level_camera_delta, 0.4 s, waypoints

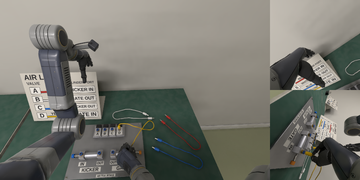R -21 596 176, 19 61 77, -97 0 25, 0, tips 15 38 124, 16 55 125, 6 44 74, -10 40 66, -21 39 59. L -218 352 438, 0 100 0, 5 0 -100, 96, tips 15 12 123, 21 -106 124, 4 -106 125, -13 -107 122, -28 -104 102. Base. Camera 695, 0 74 68, 100 0 0

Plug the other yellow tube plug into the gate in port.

R500503500t500508497i502491497m500500496r500500496l500500497 L500500500500500500500 B500500500
